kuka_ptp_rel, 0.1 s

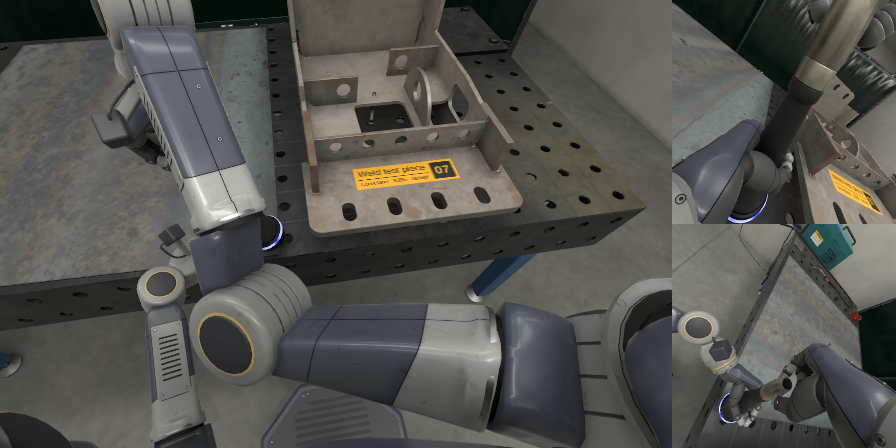R joints -63 78 39 65 -35 -105 -54, 469 166 302, 12 -26 -96, 27 94 -22, 10, tips 15 30 124, 17 65 125, 7 45 62, -10 43 56, -22 42 51. L joints 48 -8 -37 103 65 -47 12, 499 85 142, 33 -92 -22, -94 -34 0, 0, tips 15 -43 120, 22 -52 123, 4 -49 117, -13 -68 119, -28 -85 110. Torso joints 643. Head -9 56. Camera 102 -10 642, 55 -9 -83, -15 -99 0

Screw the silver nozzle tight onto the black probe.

R: PTP_REL {A1 -0.26, A2 -0.27, A3 0.01, A4 0.62, A5 -0.07, A6 0.28, A7 0.46}
R: GRIP(0.0)
